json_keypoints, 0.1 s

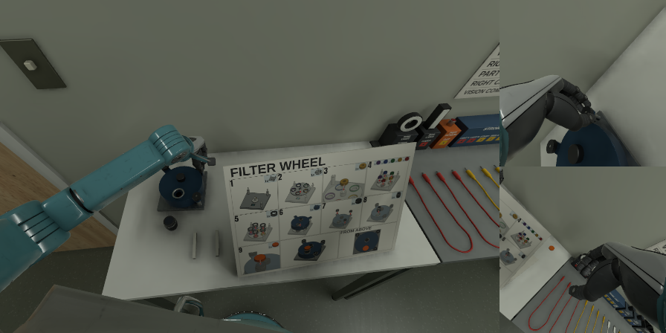R 467 -438 343, 0 0 -100, 92 39 0, 34, tips 15 22 125, 24 72 125, 6 71 125. L 526 244 67, 0 0 -100, -99 -15 0, 15, tips 19 -31 124, 24 -60 125, 6 -61 125. Base. Head 10 52. Camera 121 13 621, 60 11 -79, 18 -98 0
{"right": {"points": [467.1, -438.9, 463.2, 442.2, -449.0, 343.1, 492.4, -427.9, 343.3], "thumb": [15.2, 22.0, 124.6], "index": [24.2, 71.7, 125.5], "middle": [6.1, 71.2, 125.2]}, "left": {"points": [526.5, 244.0, 187.5, 508.9, 241.5, 67.5, 543.2, 246.6, 67.4], "thumb": [19.3, -30.7, 124.4], "index": [24.4, -60.3, 125.1], "middle": [5.9, -60.6, 124.9]}, "base": [0.0, 0.0, 0.000], "head": [0.181, 0.909]}

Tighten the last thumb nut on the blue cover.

{"right": {"points": [467.3, -438.7, 463.1, 442.4, -448.9, 343.1, 492.7, -427.8, 343.2], "thumb": [15.4, 22.1, 124.3], "index": [23.8, 71.6, 125.2], "middle": [6.2, 71.0, 125.2]}, "left": {"points": [527.1, 246.2, 187.5, 516.6, 245.0, 67.5, 536.7, 247.4, 67.5], "thumb": [15.1, -64.7, 109.4], "index": [21.0, -44.5, 119.3], "middle": [5.6, -45.7, 117.9]}, "base": [0.2, -0.1, 0.000]}
